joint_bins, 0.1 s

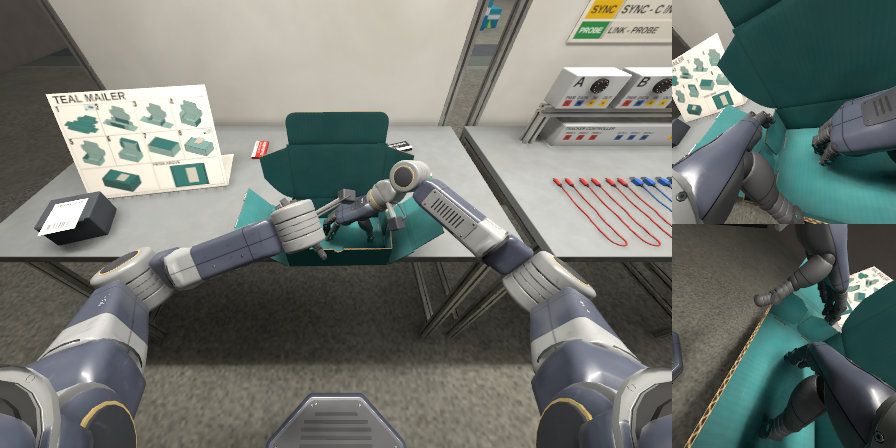R joints 28 63 -70 75 86 -73 -48, 520 -36 875, 2 2 -100, 9 100 2, 96, tips 16 -9 123, 21 104 125, 4 106 125, -13 106 122, -28 104 102. L joints 25 62 -80 109 21 -105 100, 494 70 928, 18 -16 -97, -86 -51 -7, 96, tips 16 37 106, 21 -129 107, 4 -130 108, -13 -131 104, -31 -125 84. Torso joints 541. Base. Head 0 49. Camera 110 0 1399, 66 0 -75, 0 -100 0

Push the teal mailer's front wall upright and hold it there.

128 130 129 129 129 126 130 254 128 128 128 128 128 128 128 128 128 128 128 128 128 128 128 128 128 128 128 128 128 128 255 128 128 128 128 128 128 128 128 128 128 128 128 128 128 128 128 128 128 128 128 128
